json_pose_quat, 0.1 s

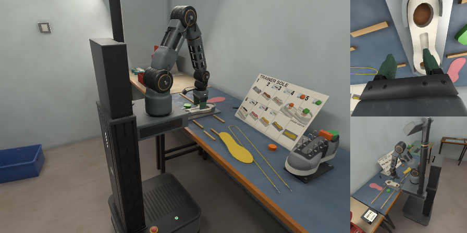R 365 50 85, 1 1 -100, 12 99 1, 63. Base. Camera -368 -874 599, 46 76 -45, 86 -51 1
{"arm": {"position": [0.365, 0.050, 0.085], "rotation": [0.004, 0.061, 0.998, 0.006], "gripper": 0.063}, "base": [0.000, 0.000, 0.000]}

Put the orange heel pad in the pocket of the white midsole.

{"arm": {"position": [0.380, -0.018, 0.088], "rotation": [0.003, 0.070, 0.998, 0.004], "gripper": 0.057}}
